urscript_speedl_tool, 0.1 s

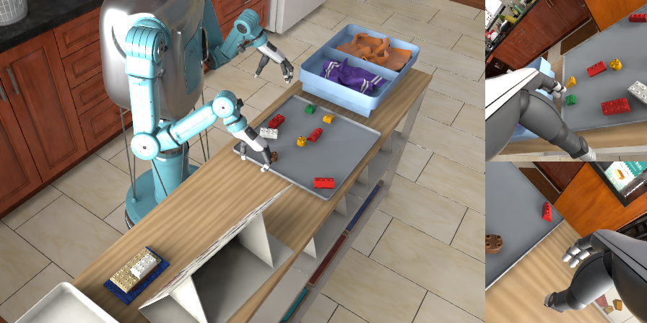R 67 1045 1051, 0 100 0, 85 0 -53, 62, tips 15 9 124, 21 86 125, 4 86 126. L 135 966 1403, 0 100 0, -98 0 20, 96, tips 15 12 123, 21 -106 124, 4 -106 125. Base. Camera 1915, 2 71 71, 100 -3 0

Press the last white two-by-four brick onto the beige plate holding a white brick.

speedl(in_tool([0.247, -0.063, 0.054, -0.01, -0.01, -0.45]), a=5) # right
rq_move(52) # right
set_thumb([0.000, 0.000, 0.000]) # right
set_index([0.000, 0.000, 0.000]) # right
set_middle([0.000, 0.000, 0.000]) # right
speedl(in_tool([0.000, 0.000, 0.000, 0.00, 0.00, 0.00]), a=5) # left
rq_move(0) # left
set_thumb([0.000, 0.000, 0.000]) # left
set_index([0.000, 0.000, 0.000]) # left
set_middle([0.000, 0.000, 0.000]) # left
set_base([0.000, 0.000, 0.00])
